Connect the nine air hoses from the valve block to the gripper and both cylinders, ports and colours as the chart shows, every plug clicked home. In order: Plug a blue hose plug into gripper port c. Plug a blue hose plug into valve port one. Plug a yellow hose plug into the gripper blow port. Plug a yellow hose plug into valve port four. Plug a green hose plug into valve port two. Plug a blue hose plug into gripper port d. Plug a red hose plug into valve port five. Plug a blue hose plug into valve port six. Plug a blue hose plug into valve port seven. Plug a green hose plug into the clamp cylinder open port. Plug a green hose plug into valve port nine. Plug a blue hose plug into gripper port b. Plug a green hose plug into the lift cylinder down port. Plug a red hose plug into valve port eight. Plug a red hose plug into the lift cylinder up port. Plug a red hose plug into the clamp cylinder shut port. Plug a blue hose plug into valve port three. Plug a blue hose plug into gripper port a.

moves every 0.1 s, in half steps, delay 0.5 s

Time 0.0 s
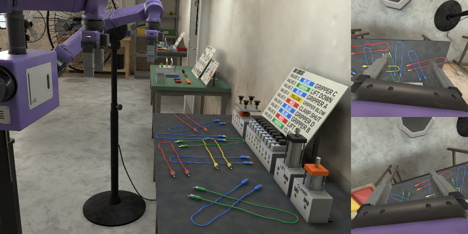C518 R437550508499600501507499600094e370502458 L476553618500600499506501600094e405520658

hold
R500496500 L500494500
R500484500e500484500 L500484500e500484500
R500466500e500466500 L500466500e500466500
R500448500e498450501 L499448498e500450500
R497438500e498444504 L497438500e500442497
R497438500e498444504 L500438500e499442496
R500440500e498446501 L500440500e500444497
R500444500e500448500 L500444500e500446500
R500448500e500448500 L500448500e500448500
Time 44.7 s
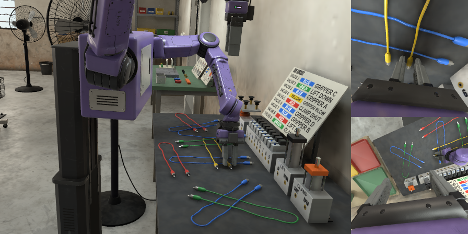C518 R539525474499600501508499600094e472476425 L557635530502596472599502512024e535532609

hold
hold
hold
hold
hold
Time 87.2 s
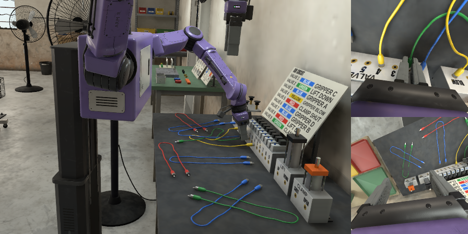C518 R539525475499600501508499600094e472477425 L582629585526596501491501600012e520527633

hold
hold
hold
L513500500
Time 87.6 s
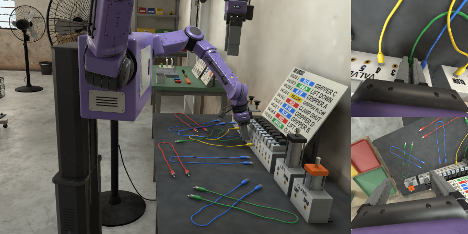C518 R539525475499600501508499600094e472477425 L583629585526596501491501600012e520527632

L510500500
L506500501
L503500500e495506506
L500500500
L497500500
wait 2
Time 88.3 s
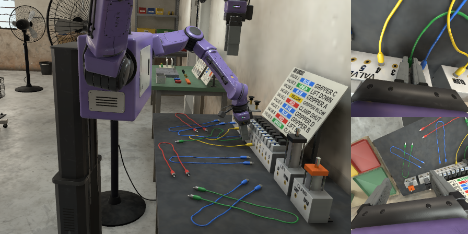C518 R539525474499600501508499600094e472477425 L583629585526597501491501600012e520527632

hold
hold
hold
hold
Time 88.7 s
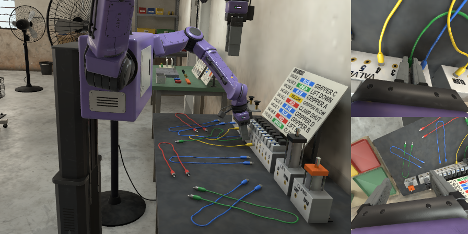C518 R539525474499600501508499600094e471477425 L583629585527596501491501600012e519528633

hold
L496500498
hold
L494500499
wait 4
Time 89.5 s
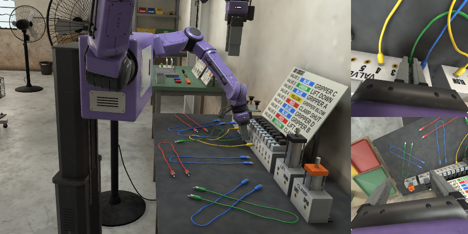C518 R539525474499600501508499600094e471477425 L583629585528596501491502600012e519528633

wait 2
L496500498500500500515
L497500500500500500512
hold
L501496502
L500490500
L496480498
L487468490
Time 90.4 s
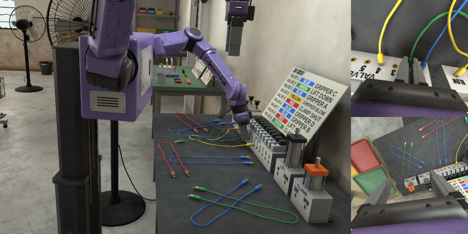C518 R540525475499600501508499600094e471477425 L583629585528596501491502600013e519528634

L478460481
L472458466
L467462455
L464468445500500503500e507482490
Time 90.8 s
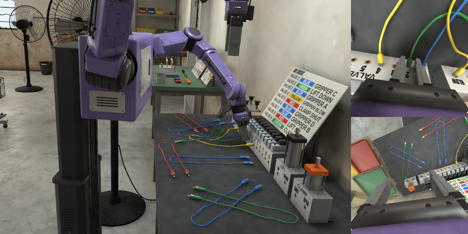C518 R539525475499600501508499600094e471477425 L583629585528596501491502600024e519528634

L463470440
L464472442
L467476445
L472480456
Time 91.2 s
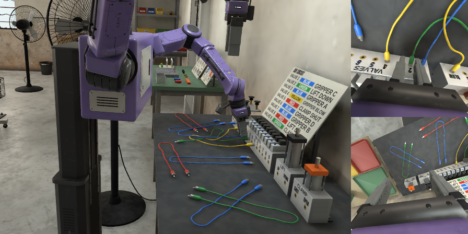C518 R539525475499600501508499600094e472477425 L580623583528596501491502600024e517525635

L479484466
L488490481
hold
hold
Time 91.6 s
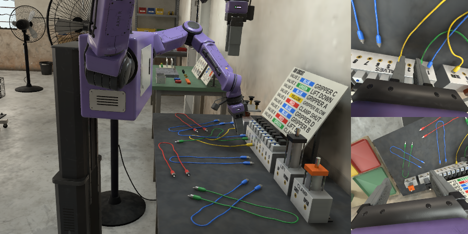C518 R539525474499600501508499600094e472476425 L574617573527596501491502600024e518521632

hold
L503506490
L507514480500502500500e517510482
L512524463
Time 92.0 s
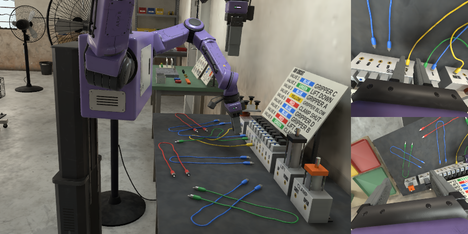C518 R539525474499600501508499600094e472476425 L570614566527596501491502600024e520518629

L517534452502504499500
L521540442500504497500
L521544437499506498500
L520544440e541530445
L519542448500504500500
